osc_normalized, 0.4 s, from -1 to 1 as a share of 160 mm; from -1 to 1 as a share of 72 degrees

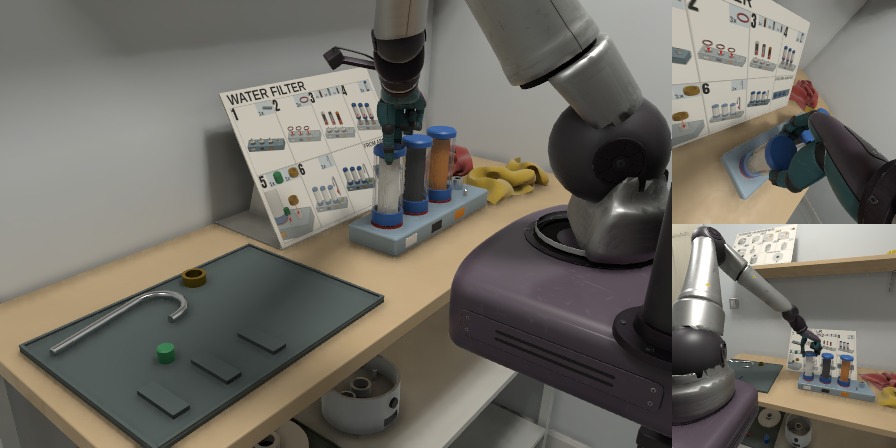R 483 -211 177, 0 0 -100, 50 -86 0, 48, tips 14 14 124, 24 78 125, 6 78 125, -10 43 56, -22 42 51. Base. Camera -124 648 484, 60 -70 -39, -76 -65 0

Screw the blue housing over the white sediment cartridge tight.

[-0.006, 0.003, -0.003, 0.002, -0.003, 0.106, -0.12, -0.029, -0.253, 0.063, 0.015, 0.134, 0.024, 0.000, 0.142, 0.040, 0.000, 0.000, 0.000, 0.000, 0.000, 0.000, 0.000, 0.000, 0.000]
